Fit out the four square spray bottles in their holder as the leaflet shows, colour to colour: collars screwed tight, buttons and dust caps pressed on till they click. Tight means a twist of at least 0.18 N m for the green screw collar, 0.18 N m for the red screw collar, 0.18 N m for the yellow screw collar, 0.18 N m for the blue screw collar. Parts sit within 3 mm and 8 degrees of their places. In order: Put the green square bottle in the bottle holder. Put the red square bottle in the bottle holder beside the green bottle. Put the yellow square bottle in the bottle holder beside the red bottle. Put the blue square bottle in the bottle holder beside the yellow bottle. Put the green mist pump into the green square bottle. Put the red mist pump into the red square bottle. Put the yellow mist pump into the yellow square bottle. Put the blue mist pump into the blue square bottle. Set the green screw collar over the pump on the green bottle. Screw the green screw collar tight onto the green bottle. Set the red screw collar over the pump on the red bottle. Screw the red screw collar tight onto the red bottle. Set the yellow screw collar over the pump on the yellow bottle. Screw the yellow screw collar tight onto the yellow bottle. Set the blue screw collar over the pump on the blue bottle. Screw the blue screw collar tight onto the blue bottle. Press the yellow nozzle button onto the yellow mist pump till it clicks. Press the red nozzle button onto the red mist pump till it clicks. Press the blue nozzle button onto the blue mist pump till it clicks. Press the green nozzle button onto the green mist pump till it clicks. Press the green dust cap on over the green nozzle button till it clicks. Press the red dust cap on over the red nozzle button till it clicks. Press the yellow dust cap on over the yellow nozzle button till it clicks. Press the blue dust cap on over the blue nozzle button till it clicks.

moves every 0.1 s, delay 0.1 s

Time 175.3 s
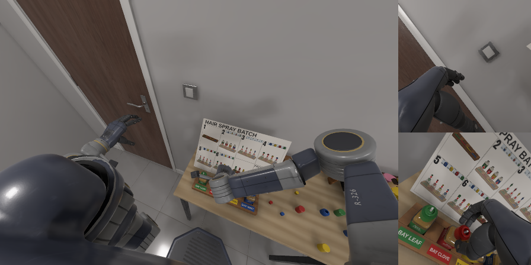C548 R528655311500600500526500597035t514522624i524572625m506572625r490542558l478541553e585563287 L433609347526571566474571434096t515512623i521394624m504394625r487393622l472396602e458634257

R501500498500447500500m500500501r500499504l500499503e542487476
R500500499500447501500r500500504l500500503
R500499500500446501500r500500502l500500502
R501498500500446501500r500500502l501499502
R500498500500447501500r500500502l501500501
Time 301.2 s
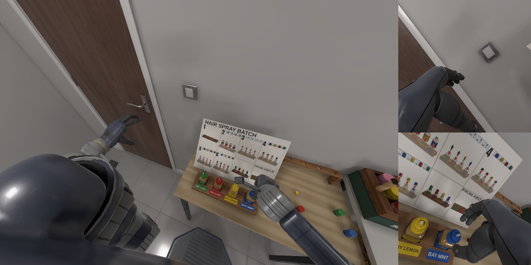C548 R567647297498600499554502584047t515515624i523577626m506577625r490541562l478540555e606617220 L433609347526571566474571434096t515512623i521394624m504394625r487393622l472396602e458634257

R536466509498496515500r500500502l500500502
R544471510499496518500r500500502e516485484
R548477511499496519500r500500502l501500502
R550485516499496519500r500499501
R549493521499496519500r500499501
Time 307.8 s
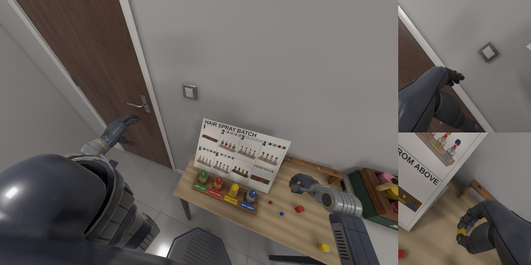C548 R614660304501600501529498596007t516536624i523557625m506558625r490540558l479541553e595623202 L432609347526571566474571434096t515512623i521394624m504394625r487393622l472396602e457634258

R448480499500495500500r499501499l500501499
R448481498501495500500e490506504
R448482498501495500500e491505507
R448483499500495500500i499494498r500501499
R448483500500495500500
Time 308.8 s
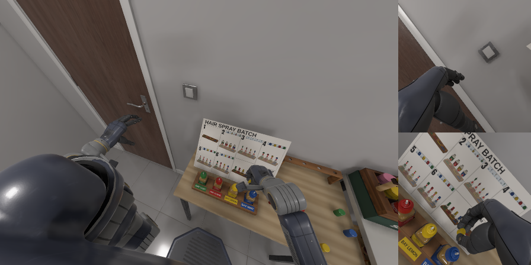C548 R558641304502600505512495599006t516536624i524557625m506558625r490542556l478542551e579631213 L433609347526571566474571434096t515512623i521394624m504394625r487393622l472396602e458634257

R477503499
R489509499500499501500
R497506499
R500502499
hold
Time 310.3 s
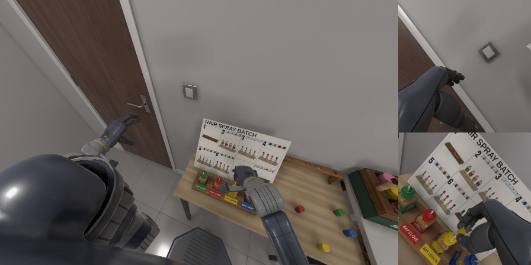C548 R547643303501600505510495599006t516536624i524557625m506558625r490542556l478542551e576632215 L433609347526571566474571434096t515512623i521394624m504394625r487393622l472396602e458634257

R501509498
R501506499
R500505499
R500505498
R501505498
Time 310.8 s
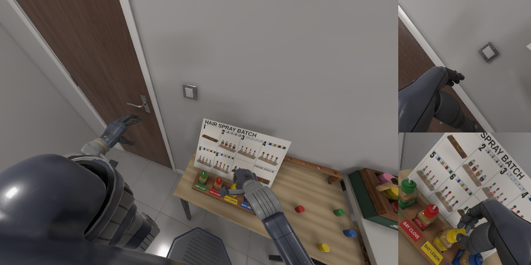C548 R547648303501600505510495599006t516536624i524557625m506558625r490542556l478542551e582630213 L433609347526571566474571434096t515512623i521394624m504394625r487393622l472396602e458634258

hold
hold
R501501499t500508497i499495498m500496498
R501500499t500503499i500498499m500499499
Rt500499500i500501500m500501500
R500499498t500498500i500502500m500502500
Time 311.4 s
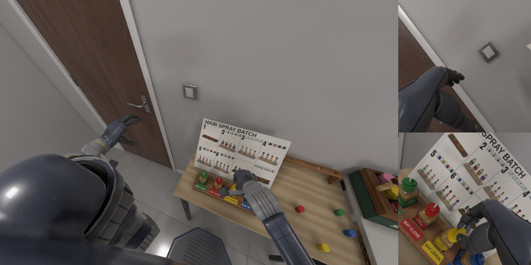C548 R547649303501600505510495599007t516536624i524558625m506558625r490542556l478542551e584630213 L433609347526571566474571434096t515512623i521394624m504394625r487393622l472396602e458634258

R500493498t500497500i500503500m500503500
R501486498t500496500i500504500m500504500
R509485496t500491500i500511500m500510500r500500503l501498503
R520488494500501500500t499491500i500509500r500499504l500499503e506497495
R533493493499502500500r500500505l500498505e515493489
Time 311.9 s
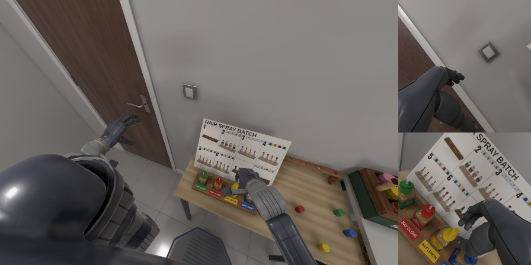C548 R550644302501600505510495599024t516528624i524567625m506567625r490542558l479541553e582630213 L433609347526571566474571434096t515512623i521394624m504394625r487393622l472396602e458634257

R542498492499502500500r500500504l500499503e523489483
R547503490499503500500r500500504
R549507488499503500500r500500502l500500502
R549514488499503500500r500500502
R547522488498503500500
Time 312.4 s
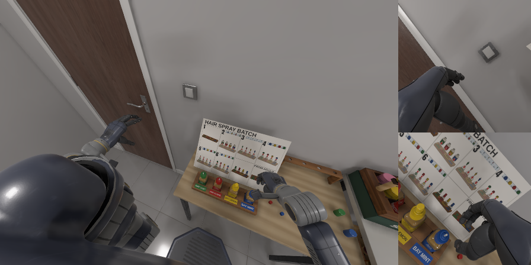C548 R574645297501600503515497599032t515524624i524570625m506570625r490542564l478540557e594624203 L433609347526571566474571434096t515512623i521394624m504394625r487393622l472396602e457634257

R540531490498504500500r500499501l501500501e513482475
R532537493499504500500r500499501l501500501e515482482
R522539495499503500500e517483490
R515537496r500499501l500499501e511489495
R508529498500501500500e501498498
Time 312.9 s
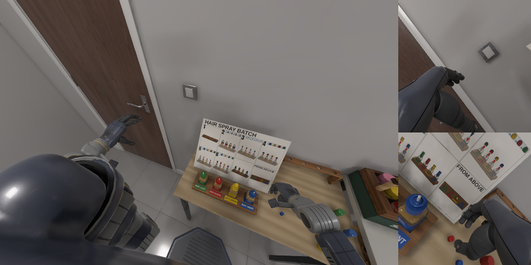C548 R592664294501600499521501598032t515523624i524570625m506570625r490541565l479540559e602614191 L433609347526571566474571434096t515512623i521394624m504394625r487393622l472396602e457634258

R503521498e496503499
R500511499e497502500
R500503499e499501500
Re500501500
hold
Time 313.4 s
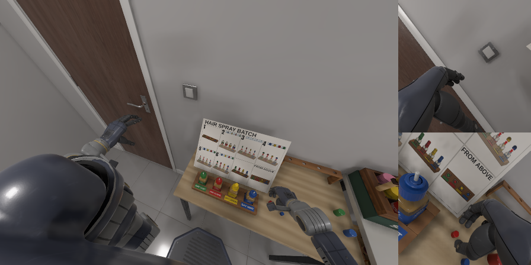C548 R594672293501600499521500598032t515523624i524570625m506570625r490540566l478539560e602613191 L433609347526571566474571434096t515512623i521394624m504394625r487393622l472396602e458634258

hold
hold
hold
R499499500
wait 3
R499505499
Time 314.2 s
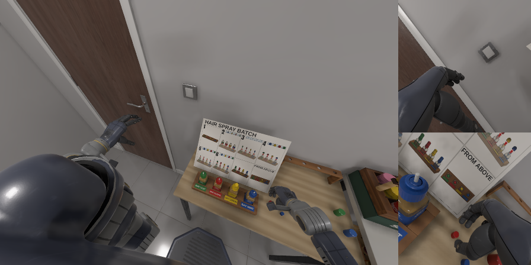C548 R594672293501600499521500598032t515523624i524570625m506570625r490540566l478539560e602614191 L433609347526571566474571434096t515512623i521394624m504394625r487393622l472396602e457634258

R499510498t501504500i499498500m500498500r500500499l501501499
R500511498t500502500r500501500l501500500
R500510499i500499500m500499500r500501500
R500508499t500506499i500497499m500497499r500500498l500500499e501499501
R499505498t500500501i500501500m500500501r500499500l500501500e504496501
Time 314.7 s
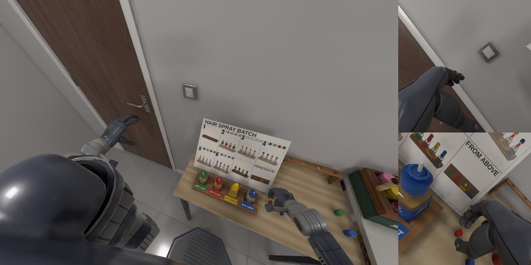C548 R593677293500600499521500598028t515526624i523569625m506568625r490541566l479539559e601615191 L433609347526571566474571434096t515512623i521394624m504394625r487393622l472396602e457634258

Rt500504500i500498500m500498500r500500499l500500499e503497500
Rt500498501i500500501m500500501r500500501l500500501
hold
hold
R500499499t500504500i500496500m500496500
Rt500505500i500495500m500494500
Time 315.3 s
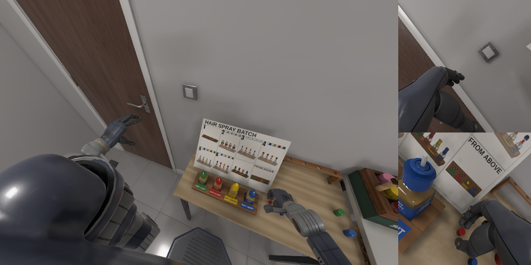C548 R593678293501600499521500598025t515527624i524567626m506567626r490540566l479539560e602614191 L433609347526571566474571434096t515512623i521394624m504394625r487393622l472396602e458634258

Rt500505500i500494500m500494500
R500501498t500504500i500494500m500494500
Rt500504500i500494500m500494500
Rt500504500i500495500
Rt500502499i500498499m500499499
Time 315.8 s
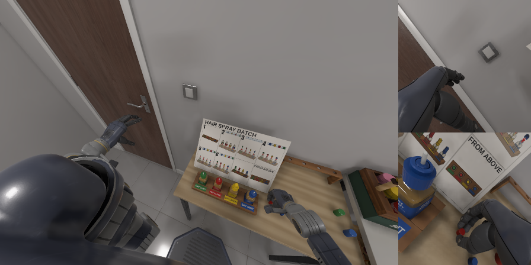C548 R593679293501600500521500598010t515533625i524559626m506558626r490540566l479539560e602614191 L433609347526571566474571434096t515512623i521394624m504394625r487393622l472396602e458634257

Rt501507497i499497498m500497497r500500499l500500499
R499498500t501513496i499495498m500495497r500500497l501500497
R499490500t501514496i499494498m500494498
R498481501501500500500m499494498r500500497l501500497
R492472502501499500500i498492497m499493497r500500497
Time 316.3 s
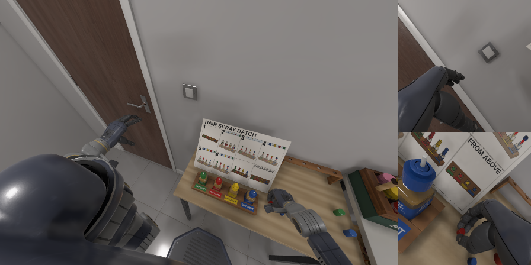C548 R593677293501600499521500598007t515536624i524558625m507557625r490540563l479539557e602614191 L433609347526571566474571434096t515512623i521394624m504394625r487393622l472396602e457634257

R483465503501498500500t501512496r500500497l500500498
R476462505501497500500r500500497l500500498
R472461508500496500500
R469462510500496500500i499493498r500501497l500501498
R467464510501496500500
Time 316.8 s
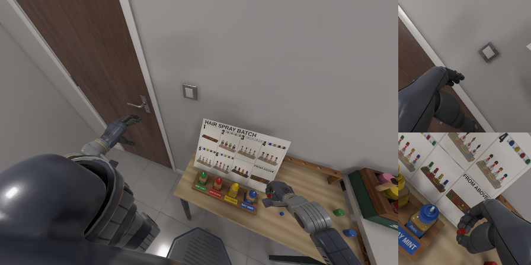C548 R584658296501600501517499599006t515536624i524558625m506557625r491540559l479539554e604614195 L433609347526571566474571434096t515512623i521394624m504394625r487393622l472396602e458634258

R463466509501496500500
R459469509501496500500r499501499l500501499
R456473510501496500500
R454476511501496500500e487512548
R454482512501496500500r500501499l500501499e487507549
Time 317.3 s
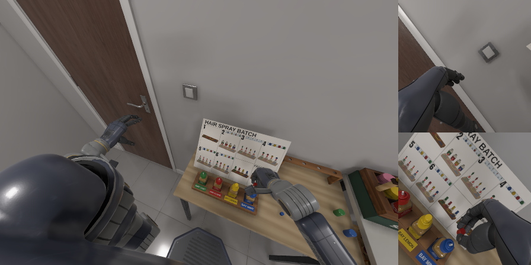C548 R563641302500600503510497599006t515536624i524558625m506557625r490541557l478541552e600621214 L433609347526571566474571434096t515512623i521394624m504394625r487393622l472396602e458634257

R454488513502496500500e487503548
R453496513502496500500e486500543
R454502511501496500500
R461508508501497500500
R470513505501498500500
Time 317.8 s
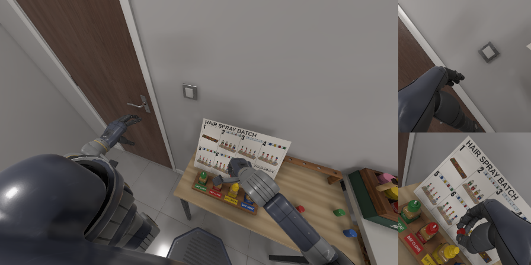C548 R538636308501600504503496600006t515536624i524557625m506557625r490542556l478542551e593623238 L433609347526571566474571434096t515512623i521394624m504394625r487393622l472396602e458634257

R482515502
R493514500
R499509499
hold
hold
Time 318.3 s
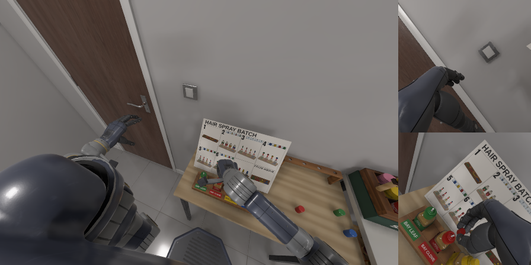C548 R529643310501600505501495600006t515536624i524557625m506557625r490542556l478542551e588624241 L433609347526571566474571434096t515512623i521394624m504394625r487393622l472396602e458634257

hold
hold
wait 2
R502499499
hold
hold
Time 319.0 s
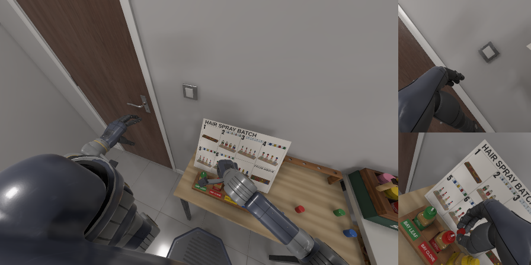C548 R529643310501600505501495600006t515536624i524557625m506557625r490542556l478542551e588624240 L433609347526571566474571434096t515512623i521394624m504394625r487393622l472396602e458634257

R500500498
hold
R500503499
R499509499e502501496
R499512499
R500510498
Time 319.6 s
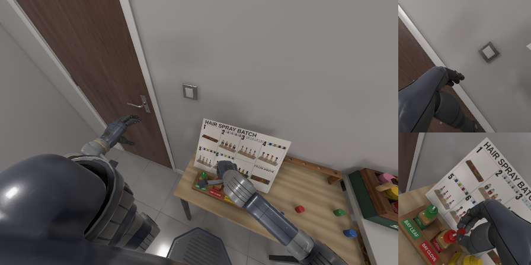C548 R529645310500600505501495600006t515536624i524557625m506557625r490542556l478542551e589624239 L433609347526571566474571434096t515512623i521394624m504394625r487393622l472396602e458634257

R500507498t500512496i498492497m500494498r500501500
R500505498
R500505499
R501505499
R501503499
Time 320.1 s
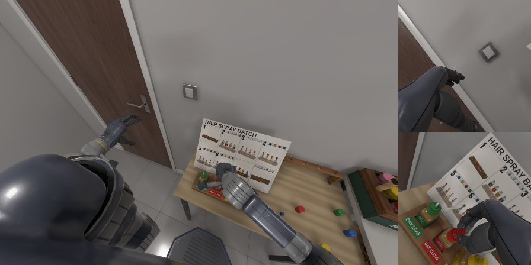C548 R529649310500600505501495600006t515536624i524557625m506557626r490543556l478542551e588625237 L433609347526571566474571434096t515512623i521394624m504394625r487393622l472396602e458634257

hold
hold
R501500499t501509497i499494498m500496498
R501498499t500503499i500498499m500498499
Rt500499500i500501500m500501500
R501497499t500498500i500502500m500502500
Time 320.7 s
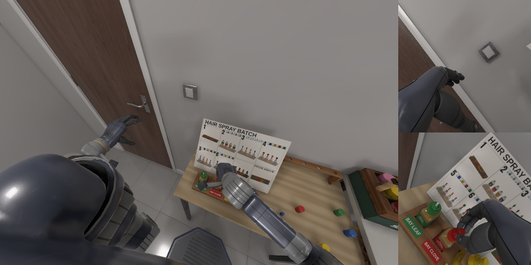C548 R529649310500600505501495600007t515535624i524557625m506557626r490543556l478542551e588625236 L433609347526571566474571434096t515512623i521394624m504394625r487393622l472396602e458634257

R501492498t500497500i499503500m500503500
R502486497t500496500i500504500m500504500
R511485493t500490500i500511500m500512500r500498504l501498502
R523487489500502500500t500492500i500509500m500510500r500499503l500499503e511498486
R537492485500504500500r500498507l501498505e517498473
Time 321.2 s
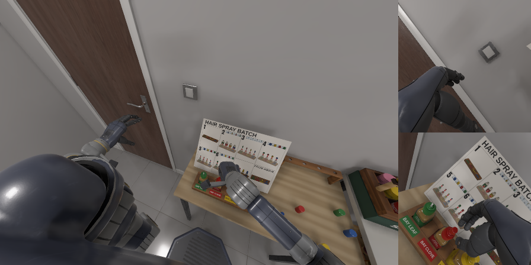C548 R532644308501600505501495600025t515527624i524567625m506567626r490542558l478541552e589625236 L433609347526571566474571434096t515512623i521394624m504394625r487393622l472396602e458634257

R547495482499505500500i500502500l500499503e521496463
R550499481499506500500r500500504e523492460
R550502481499507500500r500500502l500500502e524487459
R549506480498508500500r500500502e523483458
R549509479498508500500
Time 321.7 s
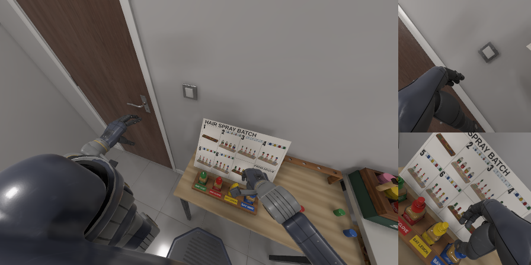C548 R558643300501600504513496599032t515524624i524570625m506570626r490541564l478540557e601621217 L433609347526571566474571434096t515512623i521394624m504394625r487393622l472396602e457634258

R548512479499508500500r500500501l500500502
R547514479499507500500
R547517480498507500500
R547520480498508500500
R544525481499508500500e509471471
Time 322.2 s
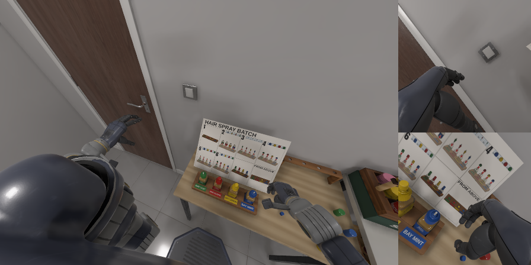C548 R584651289501600501527499596032t515524624i524570625m506570626r490540566l478540559e609609193 L433609347526571566474571434096t515512623i521394624m504394625r487393622l472396602e457634258

R540529482499507500500e514469480
R534533484499506500500e510478488
R526535488500505500500e500493492
R514529492e495503496
R504521496500501500500e497504500
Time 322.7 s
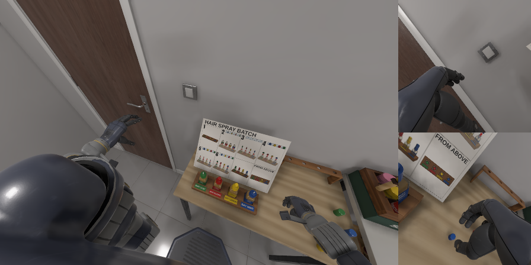C548 R602668281500600500537500593032t515524624i524570625m506570626r490540566l478540559e612597183 L433609347526571566474571434096t515512623i521394624m504394625r487393622l472396602e457634258

R500510498e500501502
Re501500501
R499500499
hold
Rt500503500i500497500m500497500
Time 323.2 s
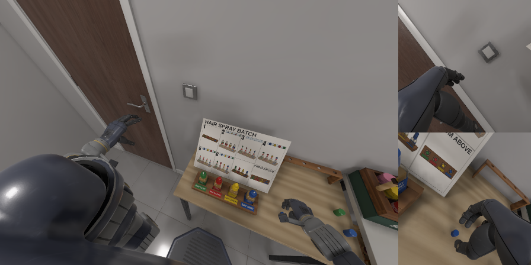C548 R603672280500600500538500593032t515524624i524570625m506570626r490540566l478540559e612598183 L433609347526571566474571434096t515512623i521394624m504394625r487393622l472396602e457634258

R499503499t501504500i500498500m500497499l501500500
R499508500t500502500i500498500m500498500
R499510500t500504499i500498499m500497499
R499510499t500499500i499500500m500501500
R499507499i500500501m500501500
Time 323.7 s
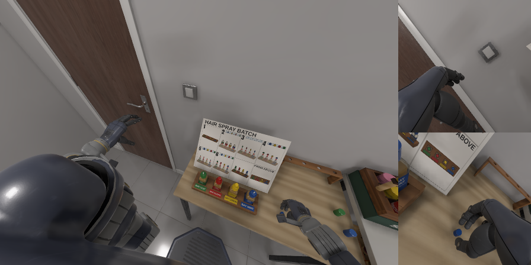C548 R603676281500600500538500593024t515528624i524567625m506567625r490540566l479540559e611600183 L433609347526571566474571434096t515512623i521394624m504394625r487393622l472396602e457634258

R499504499t500498501i500500501m500501501
R500502499
Rm500499500
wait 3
R499499499
R498499500
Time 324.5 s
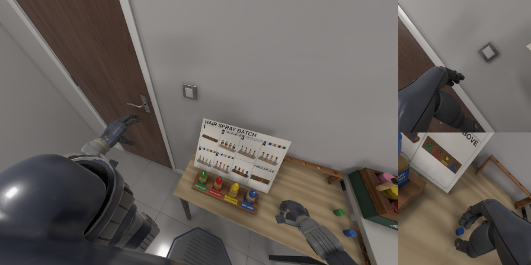C548 R603678280500600500538500593026t515526625i524567626m506567625r490540566l479540559e610601183 L433609347526571566474571434096t515512623i521394624m504394625r487393622l472396602e457634258

hold
hold
hold
R499500499t500506500i500493500m500495500
R499501499
Rt500506500i500493500m500495500
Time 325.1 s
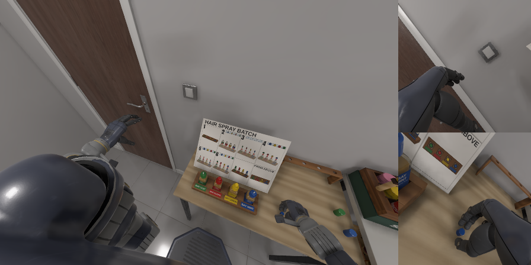C548 R602678281500600500538500593020t515529625i524564626m506565625r490540566l479540559e610601183 L433609347526571566474571434096t515512623i521394624m504394625r487393622l472396602e457634258

Rt500505500i500494500m500495500
Rt500505500m500495500
Rt500501499i500497499m500499499
Rt501506498i499496498m500498499
Rt501510497i499495498m500497498r500500497l500500497
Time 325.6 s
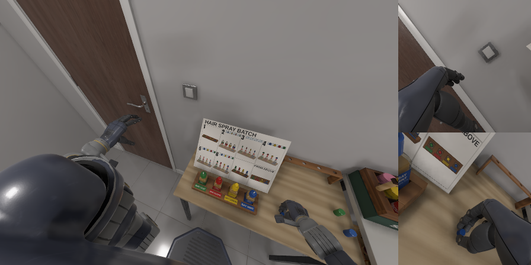C548 R602678281500600500538500593010t515533625i524557626m506559625r490540566l479540559e610601183 L433609347526571566474571434096t515512623i521394624m504394625r487393622l472396602e457634258

R499498499t501511497m500496498
R499489499i499495498r500500497
R497477500i499494498r500500497l501501498
R490466503501498500500l501501498
R481460506501496500500r500500497l500500498
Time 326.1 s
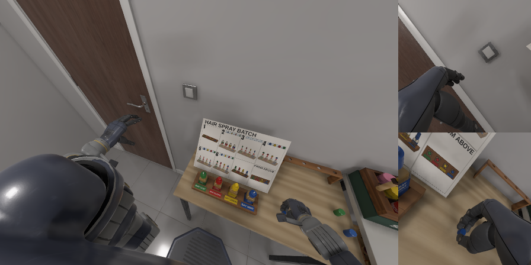C548 R601671281500600500538500593007t515536624i524556625m506559625r490540561l479540555e611599183 L433609347526571566474571434096t515512623i521394624m504394625r487393622l472396602e457634258

R472458509502495499500r500500497l500500498
R466459512502495499500t501511496m500495498l500500498e508502517
R462463516501495500500t501512496i498494498m499494498r500501498l500501498
R460468517501495500500t501510497m499495498r499501498l500501498
R459473516502495500500t501508497i499495498
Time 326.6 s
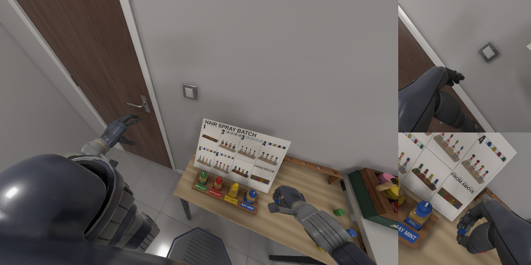C548 R585650288501600503529497596006t515536624i524556625m506559625r491541558l479541552e616599190 L433609347526571566474571434096t515512623i521394624m504394625r487393622l472396602e457634258

R460477515502496499500r499501499l500501499
R465482513501497499500
R472488511501498500500m500496499r500502499
R483498507
R493506503500499500500
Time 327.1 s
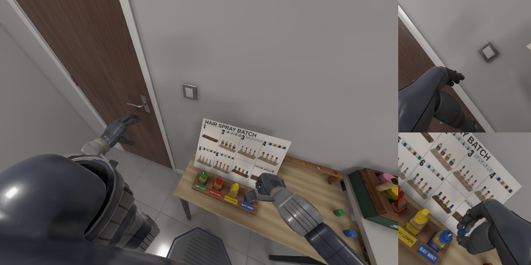C548 R566640295501600506523494597007t515536624i524556625m506559625r490543556l478542551e613610210 L433609347526571566474571434096t515512623i521394624m504394625r487393622l472396602e458634257

R498506500
hold
hold
hold
R499507499
R499513498
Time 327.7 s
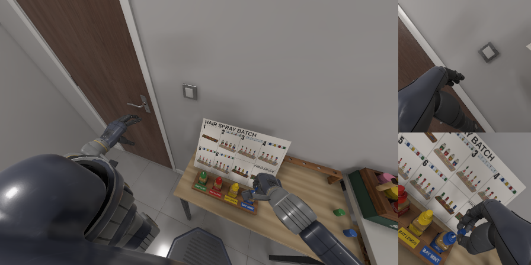C548 R565642296502600505522495597007t515536624i524556625m506559625r490543556l478542551e612612212 L433609347526571566474571434096t515512623i521394624m504394625r487393622l472396602e457634258

R500513498
R500509498
R500507499
R500506499
R500504499
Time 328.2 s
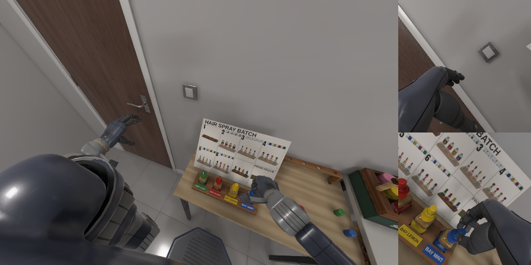C548 R565648296502600505522494597006t515536624i524556625m506559625r490543556l478542551e611612210 L433609347526571566474571434096t515512623i521394624m504394625r487393622l472396602e457634258

R499503499
hold
Rt502511497i499495498m500495497
Rt502512496i498494498m500494497
Rt502513496
Rt501510497i499495498m500495498
R499500500t500503499i500498499m500498499
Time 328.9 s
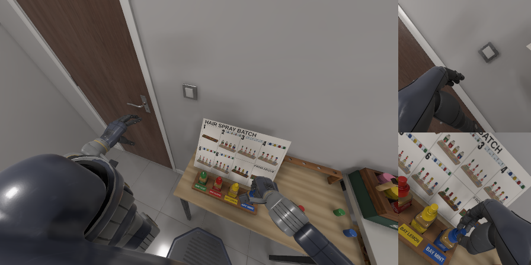C548 R565649296502600505522494597006t515536624i523555625m506558624r490543556l478542551e611612209 L433609347526571566474571434096t515512623i521394624m504394625r487393622l472396602e457634258

Rt500499500i501501500m500501500
Rt500498500i500502500m500502500
R500498499t500497500i500504500m500504500
R500490498t500496500i500505500m500505500
R501481498t500488500i500514500m500512500r500498504l501498503
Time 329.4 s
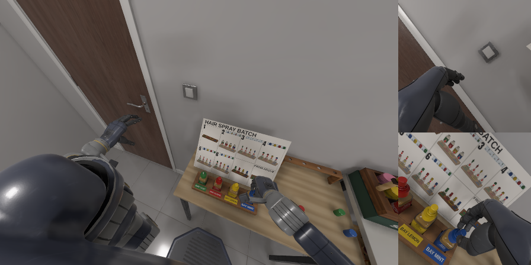C548 R565649296501600505522495597013t514532624i524558625m506562624r490543556l478542551e611612209 L433609347526571566474571434096t515512623i521394624m504394625r487393622l472396602e457634257

R509475497500501500500t501487501i500516501m500513501r500499503l500499503
R520472496499502500500r500498506l501498505e511488497
R532472494498502500500t500495500r500500504l500499503
R541474492498502500500r500500504
R546479490498502501500r500500502l500500502
